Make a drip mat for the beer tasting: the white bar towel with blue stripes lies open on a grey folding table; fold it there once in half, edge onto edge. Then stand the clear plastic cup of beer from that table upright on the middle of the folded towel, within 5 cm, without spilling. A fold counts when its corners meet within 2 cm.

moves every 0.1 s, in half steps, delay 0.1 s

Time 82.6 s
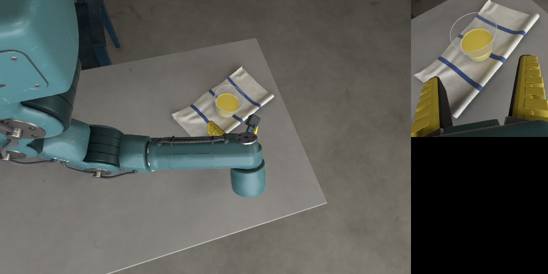C568 R538679330500564577600499501091e463640297

hold
hold
hold
hold
hold
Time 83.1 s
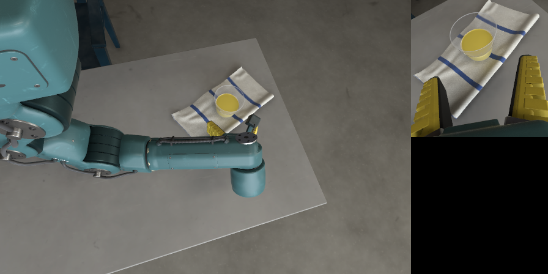C568 R538679330500564577600499501091e463640297

hold
hold
hold
hold
hold
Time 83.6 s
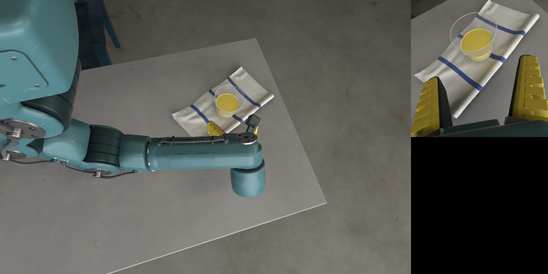C568 R538679330500564577600499501091e463640297

done
